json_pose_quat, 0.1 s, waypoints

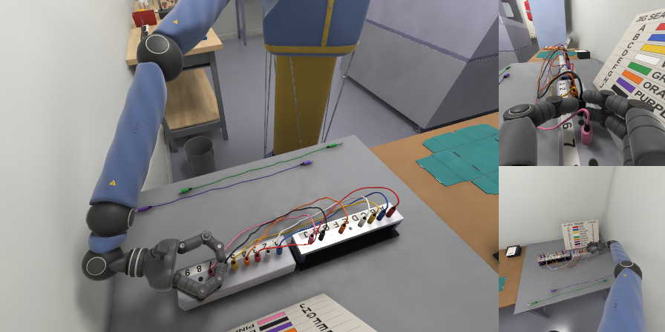R 985 -162 103, -22 93 -28, 97 22 -5, 6, tips 0 -17 158, 15 10 160, -15 14 160. Base. Camera 1154 -40 652, -66 -17 -73, -19 98 -5
{"arm": {"position": [0.985, -0.162, 0.103], "rotation": [0.482, -0.511, -0.614, -0.360], "gripper": 0.006, "thumb": [0.000, -0.017, 0.158], "index": [0.015, 0.010, 0.160], "middle": [-0.015, 0.014, 0.160]}, "base": [0.000, 0.000, 0.000]}

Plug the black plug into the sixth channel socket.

{"arm": {"position": [0.985, -0.161, 0.102], "rotation": [0.480, -0.513, -0.616, -0.357], "gripper": 0.000, "thumb": [0.000, -0.012, 0.155], "index": [0.015, 0.006, 0.158], "middle": [-0.015, 0.010, 0.159]}}
